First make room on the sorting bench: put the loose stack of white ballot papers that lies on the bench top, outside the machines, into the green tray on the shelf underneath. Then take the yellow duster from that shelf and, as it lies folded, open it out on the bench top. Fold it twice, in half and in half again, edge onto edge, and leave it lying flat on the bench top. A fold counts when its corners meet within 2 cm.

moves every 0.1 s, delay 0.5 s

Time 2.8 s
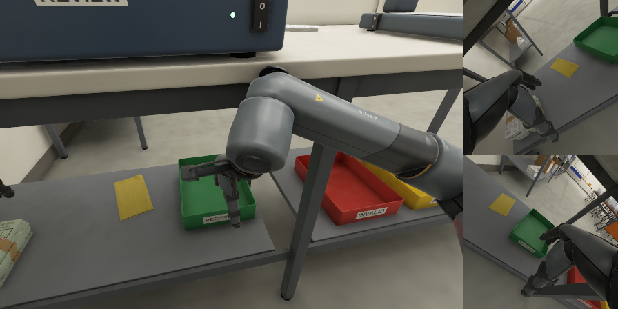C534 R499582334500600500479500598096t517487622i529606624m506607625r482607621e591558308 L391576317500600499522499402096t517513622i529394623m506393625r482393621e375582224 E487533

hold
E508500
E528501
E557501
E589502
E618502
E640503
E654503
E658503
E652503
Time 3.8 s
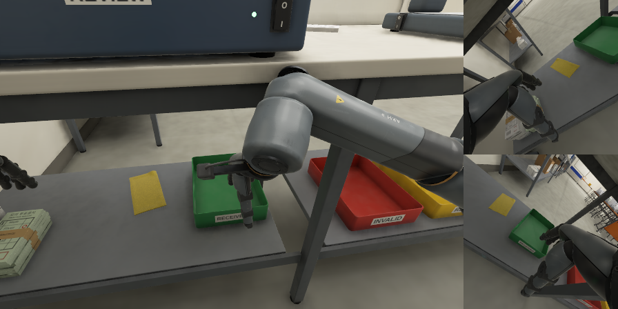C534 R509582334500600500489500599096t517487622i529606624m506607625r482607621e598558299 L401576327500600499512499401096t517513622i529394623m506393625r482393621e375582236 E493533

E637503
E614503
E584502
E549501
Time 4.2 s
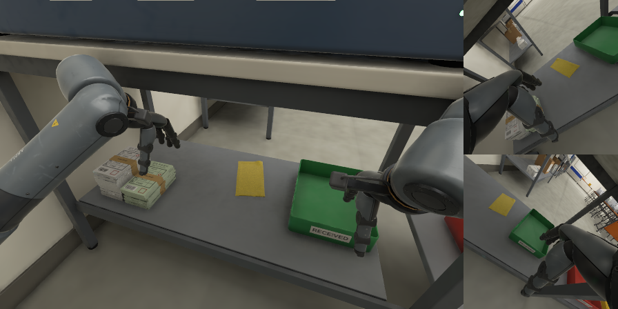C534 R564582312500600501543500590096t517487622i529606624m506607625r482607621e622558235 L469576364499600500458499409096t517513622i529394623m506393625r482393621e399582300 E525534

hold
hold
hold
hold
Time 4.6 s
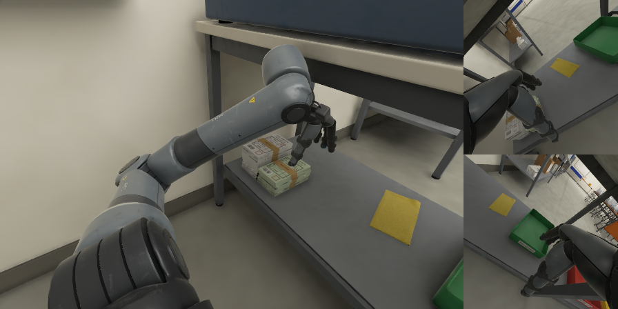C535 R602582258500600500587500549096t517487622i529606624m506607625r482607621e604557163 L554576356499600500413499451096t517513622i529394623m506393625r482393621e460582345 E560535

hold
hold
E499500
E489500
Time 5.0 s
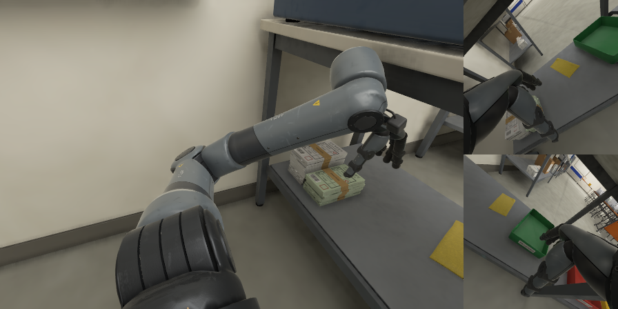C535 R606582241500600500594500533096t517487622i529606624m506607625r482607621e592557146 L575576345499600500406499466096t517513622i529394623m506393625r482393621e480582350 E570535

E469499
E443498
E415496
E389495
E367494
E349494
E336493
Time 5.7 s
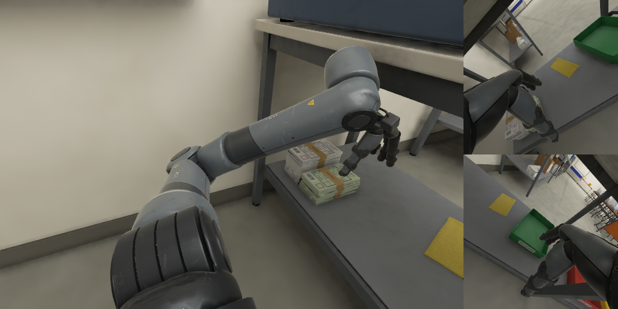C535 R605582245500600500593500537096t517487622i529606624m506607625r482607621e595557150 L570576348499600500407499462096t517513622i529394623m506393625r482393621e475582349 E567535

E329493
E327493
E331493
E341493
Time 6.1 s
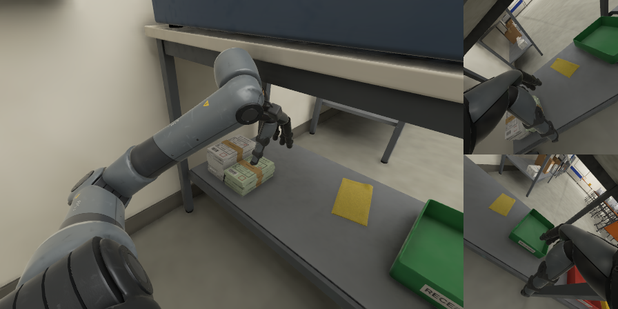C534 R588582288500600500569500572096t517487622i529606624m506607625r482607621e618558197 L513576367499600500432499427096t517513622i529394623m506393625r482393621e427582328 E543534

E358494
E378495
E403496
E431497
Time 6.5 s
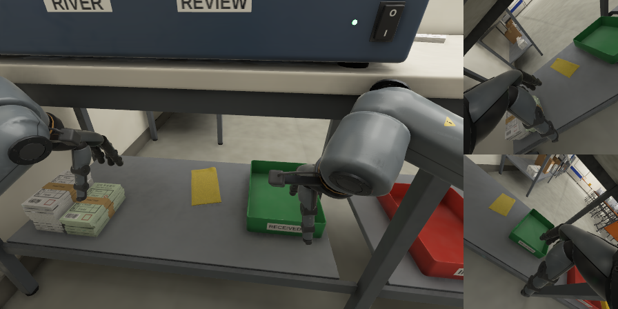C533 R525583331500600500504500600096t517487622i529606624m506607625r482607621e608558283 L417577340500600499497499400096t517513622i529394623m506393625r482393621e378583254 E501532

E460498
hold
hold
hold
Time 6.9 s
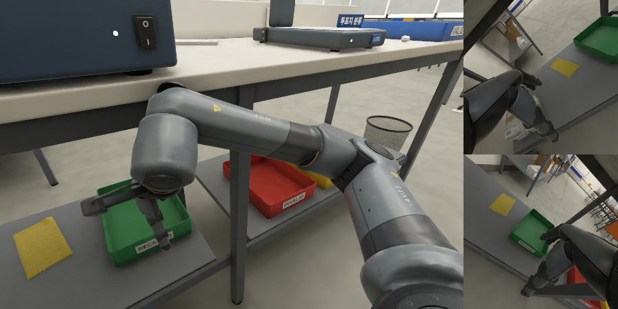C531 R457584325500600500443500582096t517487622i529606624m506607625r482607621e551559337 L364578267500600499558499419096t517513622i529394623m506393625r482393621e386583175 E464531

hold
hold
hold
R511502496498500498500 L508518497498500498500
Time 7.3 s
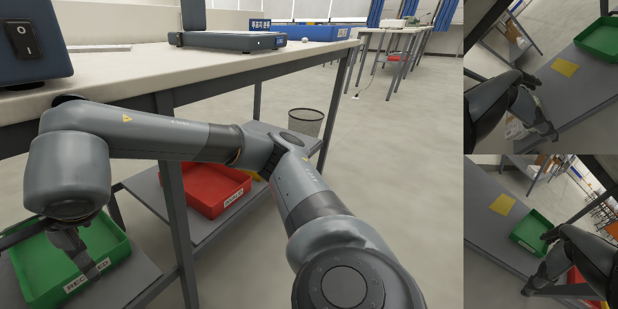C530 R434584312500600500425500566096t517487622i529606624m506607625r482607621e524559346 L358578234500600499576499435096t517513622i529394623m506393625r482393621e401584150 E450530

R522505492496500495500 L516536493496500495500
R526506490496500494500 L520543491496500494500
R526506490496500494500 L520542492496500495500
R527505490495500495500 L521542492496501496500
R526505491495500495500 L523541492497501496500
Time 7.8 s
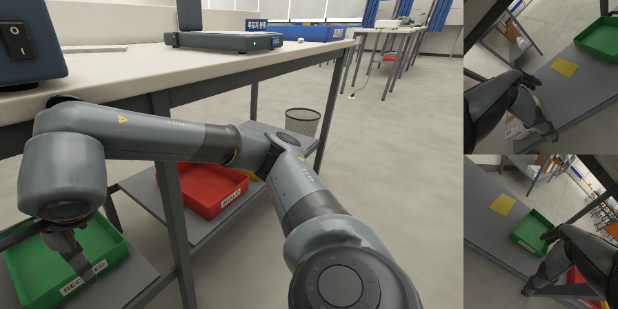C530 R434584312500600500424500565096t517487622i529606623m506607625r482607621e523559346 L359578233500600499576499435096t517513622i529394623m506393625r482393621e401584149 E450530

R526506491495499494500 L524541492497502496500
R525506491496499494500 L523538492e528517489
R518504493497500496500 L516527493e531544514
R511502496498500497500 L510517496499501500500e532565542
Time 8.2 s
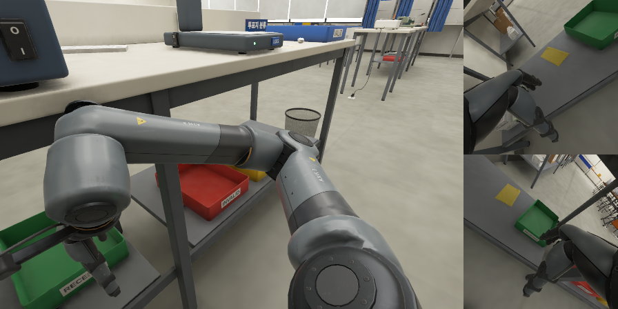C530 R446586307508599493425510565096t517487622i529606623m506607625r482607621e529559347 L367597229508599493576489436096t517513622i529394623m506393625r482393621e409591144 E450530

R507501498498500497500 L508512499499501499500e530559552
R508501497 L509511499e528542546
R508502497499500499500 L508511498498501499500e525529537
R507502497498500498500 L507511498e523520530
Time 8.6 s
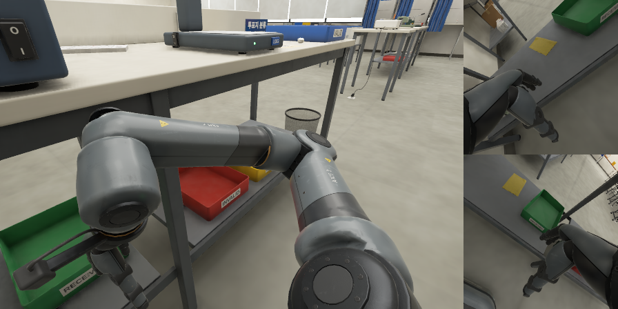C530 R457589303515598487425520564096t517487622i529606623m506607625r482607621e537559346 L377614225512599489574484434096t517513622i529394623m506393625r482393621e420597138 E450530

R509502497498500497500 L509515498e530519530
R517504494497500496500 L516526495498501499500e548520536
R520505493496500496500 L523535492498502498500e562516535
R513503495 L526539492498502498500e562506520
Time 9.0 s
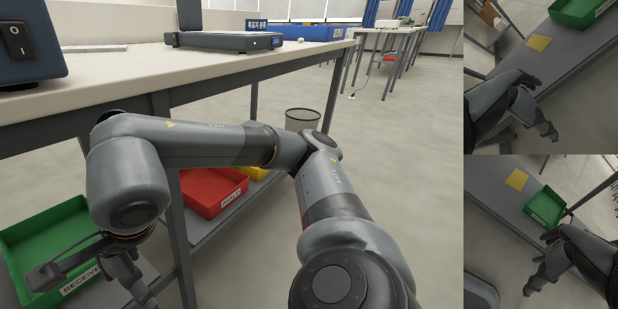C530 R460589301518597485426523563096t517487622i529606623m506607625r482607621e539558346 L381619224513599489573483434096t517513622i529394623m506393625r482393621e434621156 E450530

L525540492497502499500e554497499
L525539492497502499500e541489474
L523534494498502498500e527485460
L513520496e512489472
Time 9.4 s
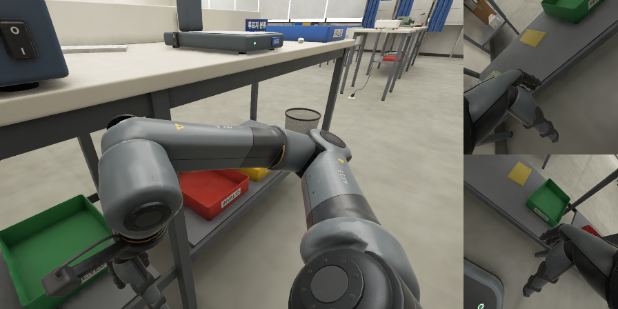C530 R466591299522596481427529562096t517487622i529606623m506607625r482607621e543558345 L387629223514598487571480433096t517513622i529394623m506393625r482393621e450630170 E450530

L504507499e503496491
hold
hold
R500499500 L500499500
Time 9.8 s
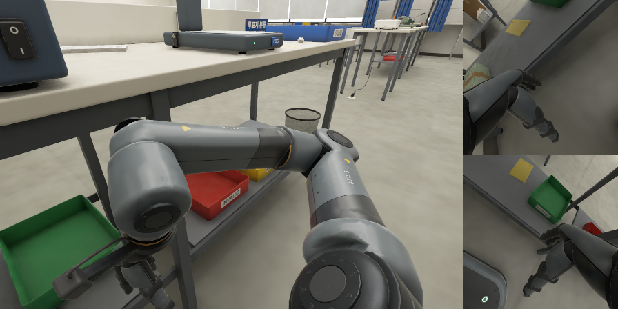C530 R468591298523595480428531562096t517487622i529606623m506607625r482607621e546558344 L398646219516597483569476431096t517513622i529394623m506393625r482393621e473630170 E450530

R500497500 L500497500
R500495500e499498500 L500494500e500495500
R500492500e499493500 L500491500e501490500
R500488500e500488500 L500488500e501487500
R500485500e500485500 L500486500e500485500
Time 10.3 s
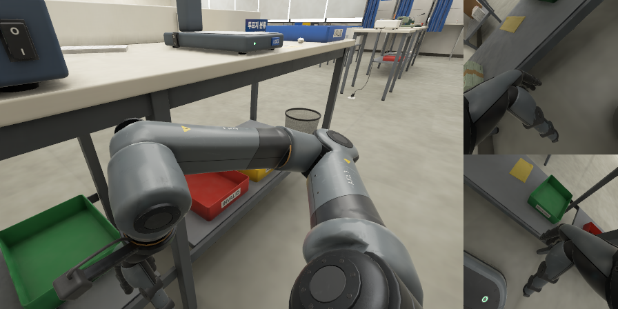C530 R468592298523595480428531562096t517487622i529606623m506607625r482607621e546558344 L400649218517597482568476431096t517513622i529394623m506393625r482393621e476627163 E450530

R500482500e500482500 L500482500e500481499
R500479500e500479500 L500479500e500479500
R500476500e499478500 L500476500e499479500
R500474500e498477500 L500474500e498480501
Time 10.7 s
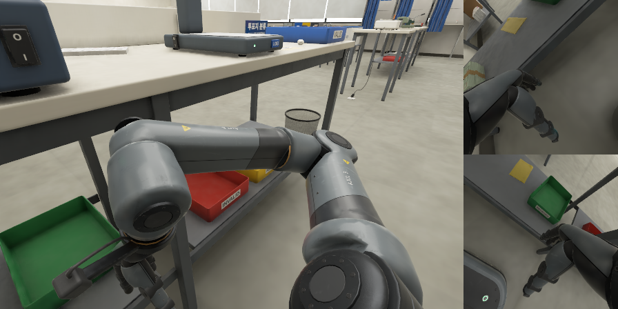C530 R468591298523595480428531562096t517487622i529606623m506607625r482607621e545558344 L400649218517597482568476431096t517513622i529394623m506393625r482393621e476627163 E450530

R500475500e499478500 L500475500e498480501
R500477500e499479500 L500477500e499480500
R500480500e500480500 L500480500e500480500
R500480500e500480500 L500480500e500480500
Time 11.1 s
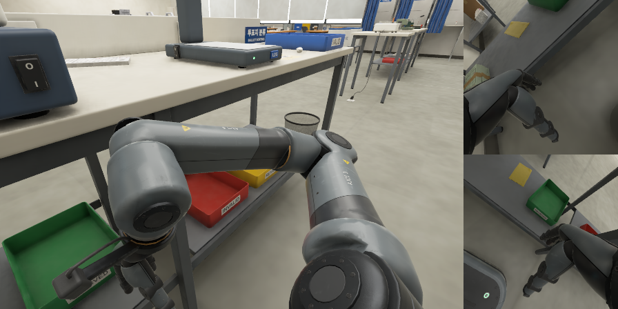C530 R468591298523595480428531562096t517487622i529606623m506607625r482607621e545558344 L400649218517597482568476431096t517513622i529394623m506393625r482393621e476627163 E450530

R500481500e500480500 L500481500e501479500
R500479500e500479500 L500479500e500479500
R500480500e500479500 L500480499e501479500
R500479500e500479500 L500479500e500479500
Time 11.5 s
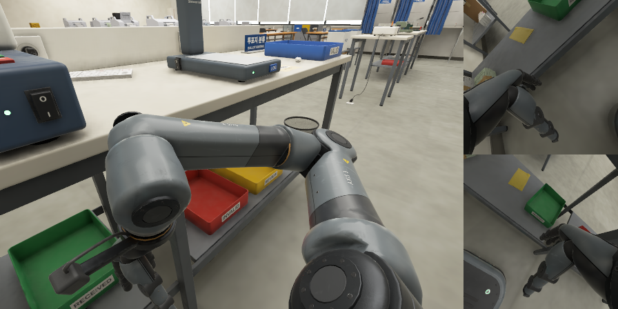C530 R468589298523595480428531562096t517487622i529606623m506607625r482607621e545558344 L400647218517597482568476431096t517513622i529394623m506393625r482393621e475627163 E450530

R500480500e500479500 L500480500e500479499
R500480500e500479500 L500480500e500479499
R500479500e500479500 L500479500e500479500
R500479500e500479500 L500479500e501479500
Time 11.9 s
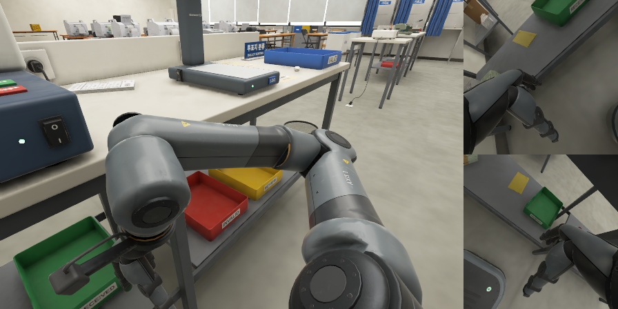C530 R468590298523595480428531562096t517487622i529606623m506607625r482607621e545558344 L400647218517597482568476431096t517513622i529394623m506393625r482393621e475627163 E450530

R500478500e500479500 L500478500e500479500
R501479500e500479500 L500479500e500479500
R500479500e500479500 L500479500e501479500
R500479500e499479500 L500479500e500479500
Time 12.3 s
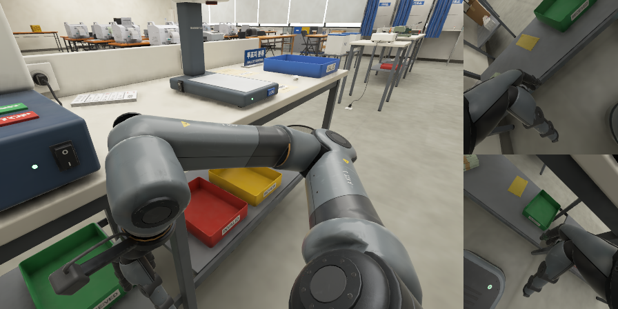C530 R468590298523595480428531562096t517487622i529606623m506607625r482607621e545558344 L400647218517597482568476431096t517513622i529394623m506393625r482393621e475627163 E450530

R500479500e499479500 L500479500e500479500
R500480500e500479500 L500480500e500479500
R500479500e500479500 L500479500e500479500
R500478500e500478500 L500479500e500479500
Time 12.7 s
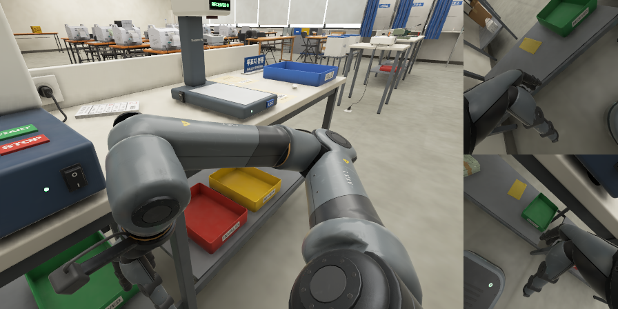C530 R468590298523595480428531562096t517487622i529606623m506607625r482607621e545558344 L400647218517597482568476431096t517513622i529394623m506393625r482393621e475627163 E450530

R500480500e500479500 L500480500e501479500
R500479500e500479500 L500479499e501479500
R500478500e499479500 L500478500e500479500
R500478500e499478500 L500478500e499479500
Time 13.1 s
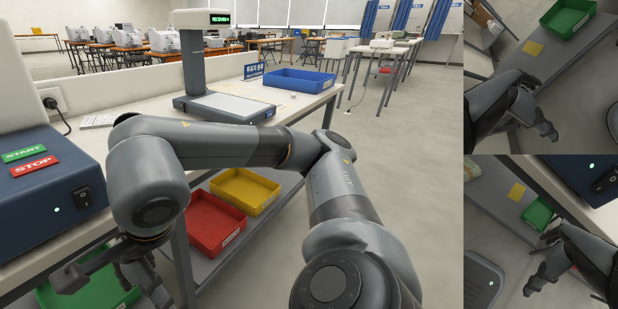C530 R468590298523595480428531562096t517487622i529606623m506607625r482607621e545558344 L400647218517597482568476431096t517513622i529394623m506393625r482393621e475627163 E450530

R500480500e500479500 L500480500e500479499
R500480500e500479500 L500480500e501479500
R500479500e499479500 L500479500e500479500
R500479500e500479500 L500479500e500479500
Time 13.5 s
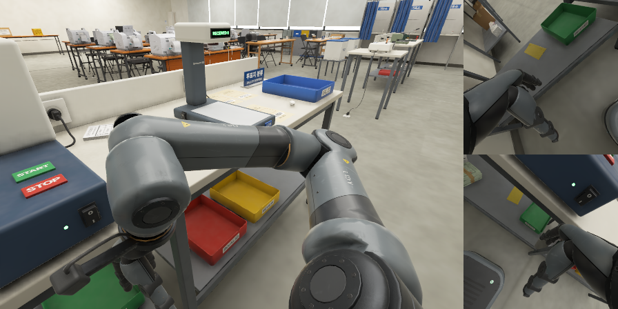C530 R468590298523595480428531562096t517487622i529606623m506607625r482607621e545558344 L400647218517597482568476431096t517513622i529394623m506393625r482393621e475627163 E450530

R500479500e500479500 L500479500e500479500
R500479500e500479500 L500479500e500479500
R500479500e499479500 L500478500e500479500
R500479500e500479500 L500479500e500479500
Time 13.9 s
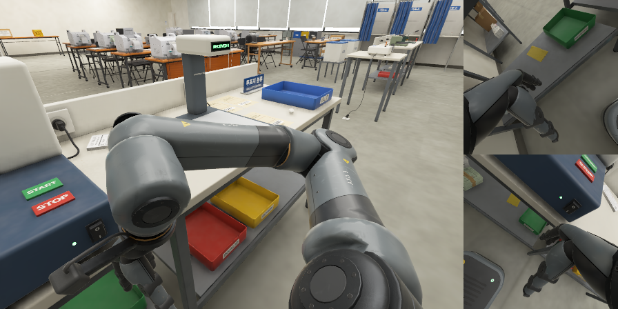C530 R468590298523595480428531562096t517487622i529606623m506607625r482607621e545558344 L400647218517597482568476431096t517513622i529394623m506393625r482393621e475627163 E450530

R501479500e500479500 L500479500e501479500
R501480499e500479500 L500480500e501479500
R500481499e500479500 L500481500e501479499
R500484500e500480500 L500484500e502479499
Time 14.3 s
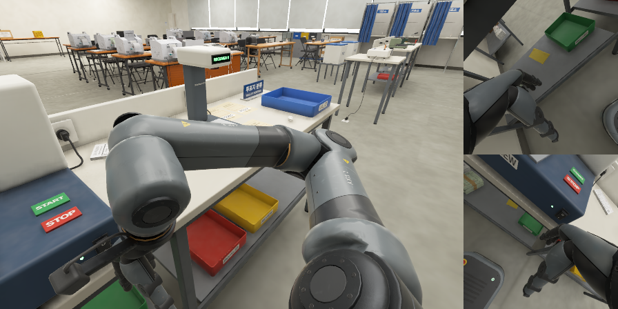C530 R468590298523595480428531562096t517487622i529606623m506607625r482607621e545558344 L400647218517597482568476431096t517513622i529394623m506393625r482393621e475627163 E450530

R500487500e501484500 L500487500e503481499
R500490500e500489500 L500490500e502487500
R500493500e500493500 L500494500e500494500
L500497500
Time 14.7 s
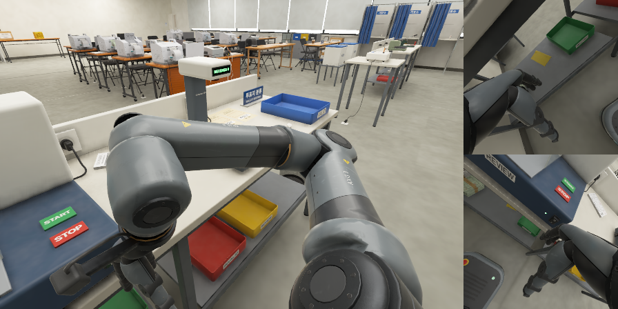C530 R468590298523595480428531562096t517487622i529606623m506607625r482607621e545558344 L400647218517597482568476431096t517513622i529394623m506393625r482393621e475627163 E450530

hold
hold
hold
R500497500e499497500 L500497500e500497500
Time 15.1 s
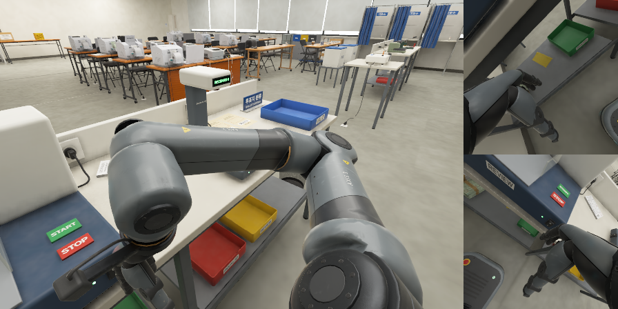C530 R468592298523595480428531562096t517487622i529606623m506607625r482607621e545559344 L400649218517597482568476431096t517513622i529394623m506393625r482393621e476627163 E450530

R500491500e499492500 L500491500e500491500
R500485500e499485500 L500485500e500485500
R500480500e499480500 L500479500e500481500
R500475500e499477500 L500474500e498479500
R500473500e498476500 L500473500e498479500
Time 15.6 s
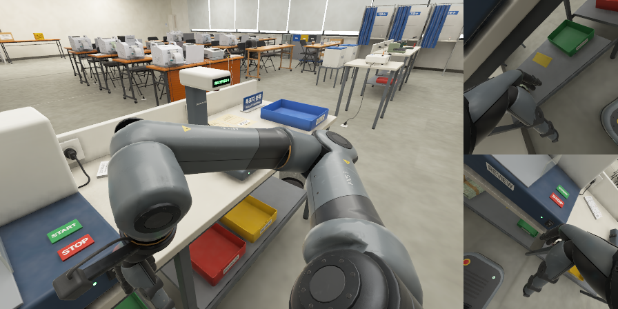C530 R468591298523595480428531562096t517487622i529606623m506607625r482607621e546558344 L400649218517597482568476431096t517513622i529394623m506393625r482393621e476627163 E450530

R500476500e499478500 L500477500e500479500
R500477500e499479500 L500478499e500479500
R500478500e499479500 L500479499e500479500
R500479500e500479500 L500479500e500479500
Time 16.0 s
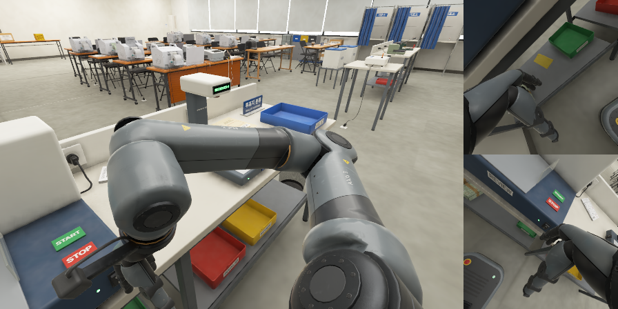C530 R468591298523595480428531562096t517487622i529606623m506607625r482607621e545559344 L400648218517597482568476431096t517513622i529394623m506393625r482393621e476628163 E450530

R500480500e500479500 L500479500e500479500
R500480500e500479500 L500480500e501479500
R500480500e500479500 L500480500e501479500
R500479500e500479500 L500479500e500479500
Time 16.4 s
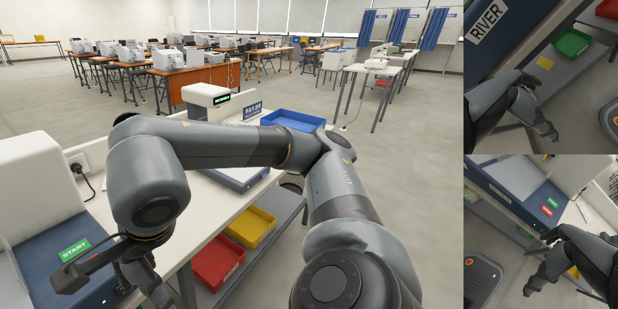C530 R468589298523595480428531562096t517487622i529606623m506607625r482607621e545559344 L400647218517597482568476431096t517513622i529394623m506393625r482393621e475628163 E450530

R501479500e500479500 L500479500e500479500
R500480500e500479500 L500480500e501479500
R500484500e501480500 L500483500e502478499
R500489500e501485500 L500489500e503482499
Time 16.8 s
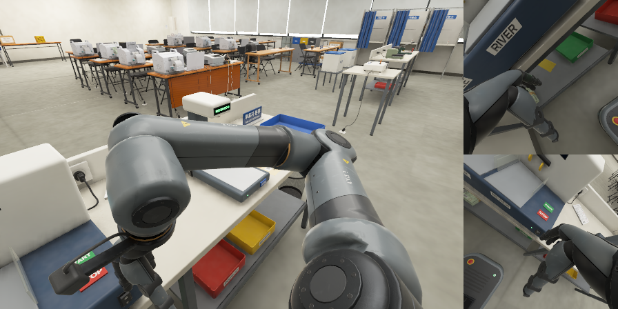C530 R468590298523595480428531562096t517487622i529606623m506607625r482607621e545559344 L400647218517597482568476431096t517513622i529394623m506393625r482393621e475628163 E450530

hold
hold
hold
hold
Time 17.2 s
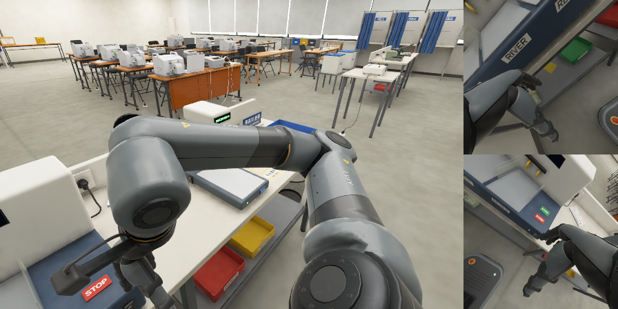C530 R468590298523595480428531562096t517487622i529606623m506607625r482607621e545559344 L400648218517597482568476431096t517513622i529394623m506393625r482393621e475628163 E450530

hold
E503502
E520514
E545531
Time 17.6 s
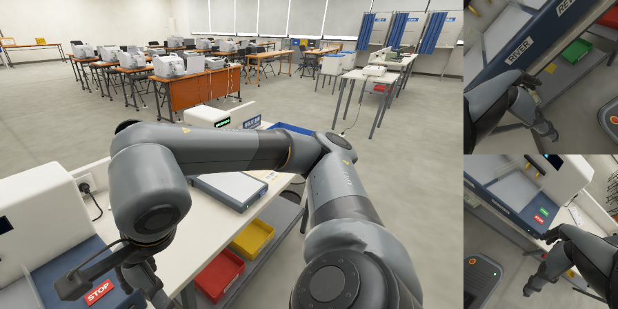C530 R468592298523595480428531562096t517487622i529606623m506607625r482607621e546559344 L400649218517597482568476431096t517513622i529394623m506393625r482393621e476627163 E450530

E566544
E567545
E547531
hold
hold
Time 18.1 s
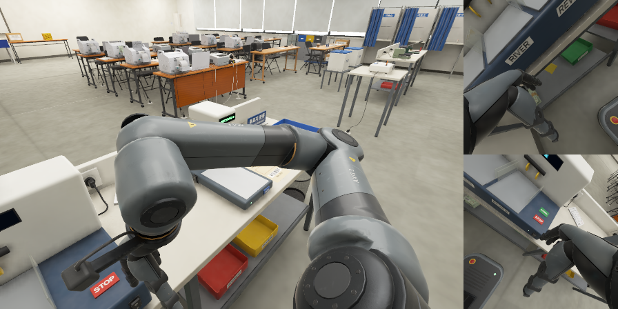C532 R471591300523595479430531565096t517487622i529606623m506607625r482607621e550558342 L400648223516597482565476428096t517513622i529394623m506393625r482393621e473626164 E452532

hold
hold
hold
hold
